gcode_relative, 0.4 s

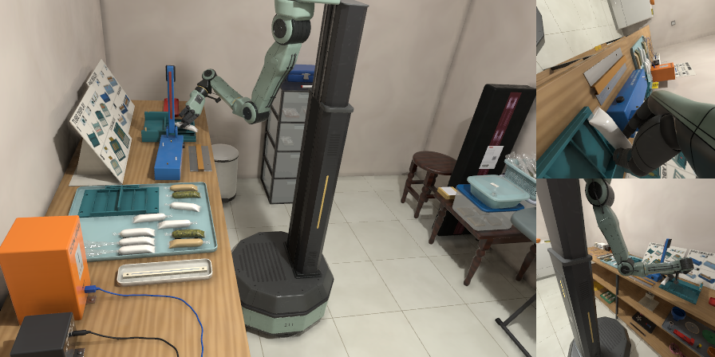R 479 -300 85, 62 -4 -78, 6 100 -1, 8, tips 20 38 149, 21 76 150, 8 54 76, -14 52 68. Base. Camera 475 1508 836, -21 -84 -50, -98 18 9

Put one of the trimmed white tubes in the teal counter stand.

G91 G1 X22.8 Y-13.7 Z-20.4 A0.7 B0.2 C3.2 S0.0
